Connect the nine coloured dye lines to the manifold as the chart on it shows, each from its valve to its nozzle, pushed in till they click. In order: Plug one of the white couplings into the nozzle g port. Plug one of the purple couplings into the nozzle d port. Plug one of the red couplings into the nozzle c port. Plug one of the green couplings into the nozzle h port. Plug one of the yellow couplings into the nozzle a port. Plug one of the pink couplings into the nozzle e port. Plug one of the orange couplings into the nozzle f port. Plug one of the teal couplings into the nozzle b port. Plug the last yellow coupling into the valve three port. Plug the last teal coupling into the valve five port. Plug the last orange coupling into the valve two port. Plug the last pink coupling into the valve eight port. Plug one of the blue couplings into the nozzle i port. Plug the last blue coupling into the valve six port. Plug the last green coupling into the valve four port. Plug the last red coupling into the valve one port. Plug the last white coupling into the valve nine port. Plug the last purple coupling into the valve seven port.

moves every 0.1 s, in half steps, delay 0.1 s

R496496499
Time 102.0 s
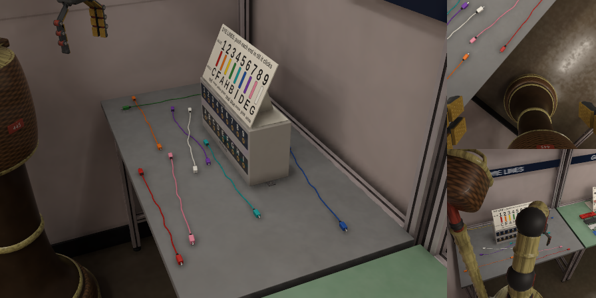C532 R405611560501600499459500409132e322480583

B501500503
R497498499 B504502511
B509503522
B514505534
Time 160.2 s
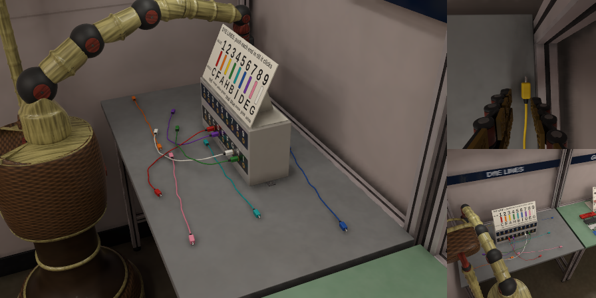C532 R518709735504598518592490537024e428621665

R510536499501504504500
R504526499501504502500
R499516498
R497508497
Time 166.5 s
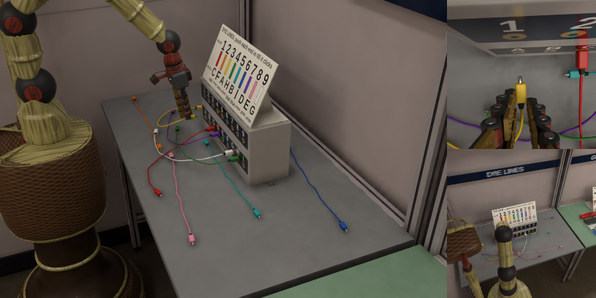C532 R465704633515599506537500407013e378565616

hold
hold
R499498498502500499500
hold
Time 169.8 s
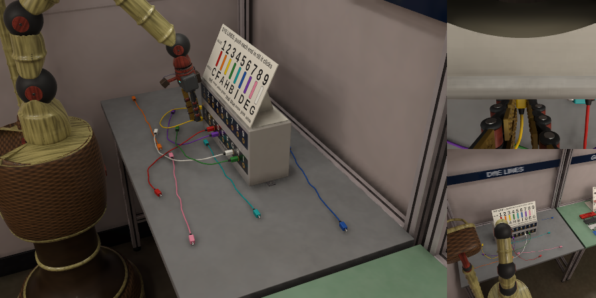C532 R471706637517598508540501408013e384567617

hold
hold
R497498499
R497496499
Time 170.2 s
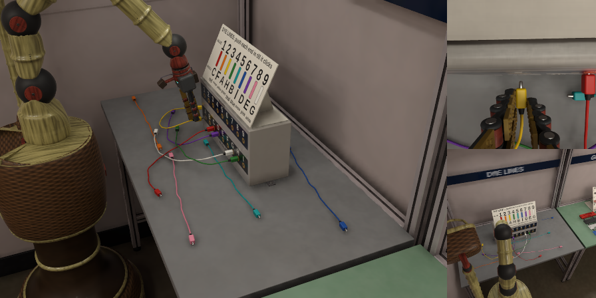C532 R471706637519598508539500408013e382567617

R500494500
R504494501500502500500
R509498501
R511502502
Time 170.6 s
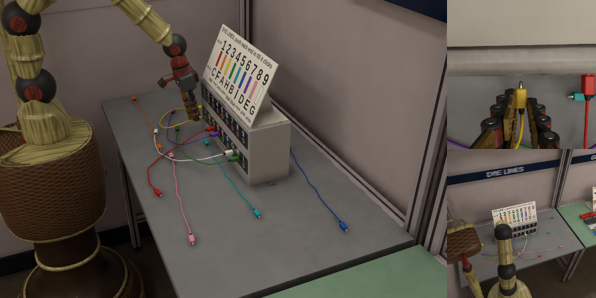C532 R471706637519598508539500408013e383567617

R512500504
R513496506
R520496508501500497500
R524498509
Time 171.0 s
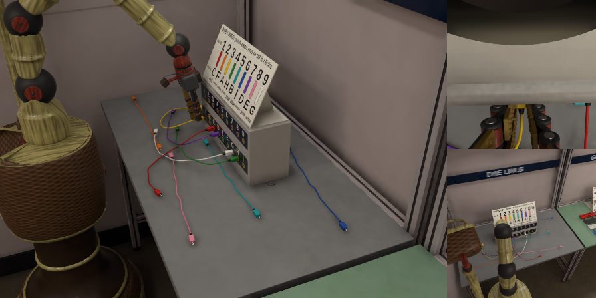C532 R473706638518598508538500408013e385568618

R524498509
R524498509
R507498502
R500498500
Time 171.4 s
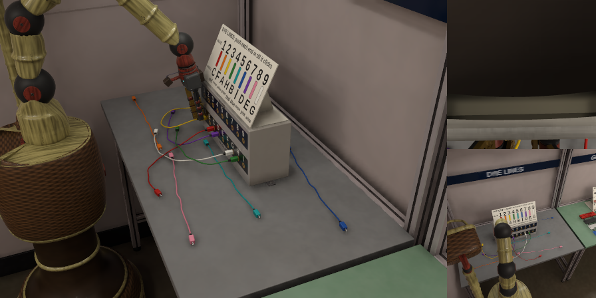C532 R475706638517598507539500408013e387569618

R497498499
hold
hold
R499498498502500499511
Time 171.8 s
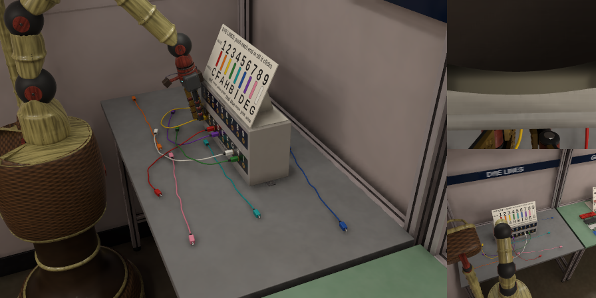C532 R475706638519598508539500408013e386568618

hold
hold
hold
hold
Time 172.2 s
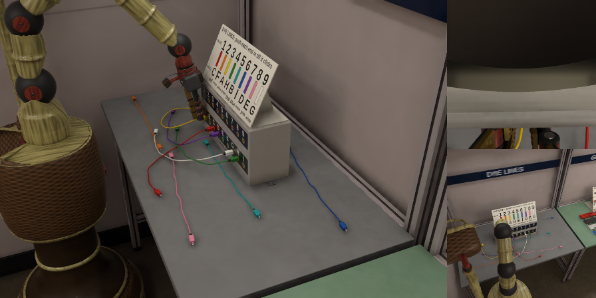C532 R475706638519598509539501408013e386568618

R500496500
hold
hold
R490482497
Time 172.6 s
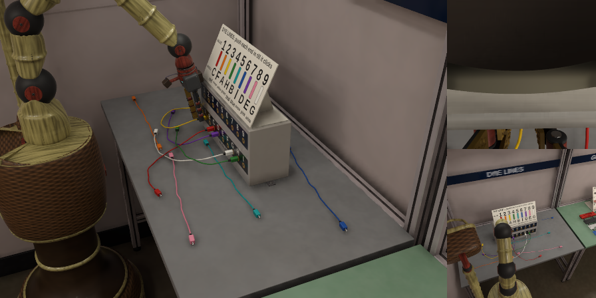C532 R475706638519598509539501408023e386568618

R473458490
R457444474500512500500
R446444453498532501500
R444458441498550501500
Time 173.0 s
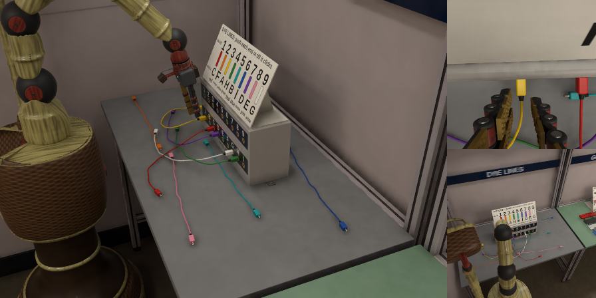C532 R470700636519598508536501407024e377564616

R451476438499558503500
R458488438499562504500
R463494436499564504500
R464496438499566503500
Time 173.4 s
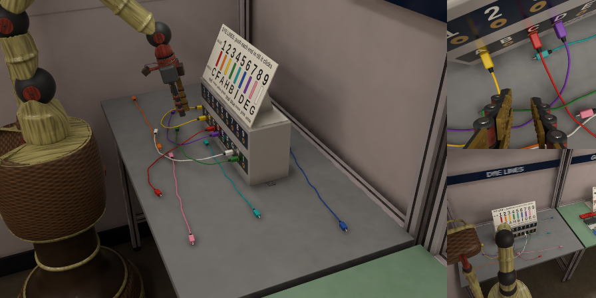C532 R460694623520598500497501400024e365560613

R462498439499566503500
R462498439499564503500
R464498438499564503500
R466498438499564503500
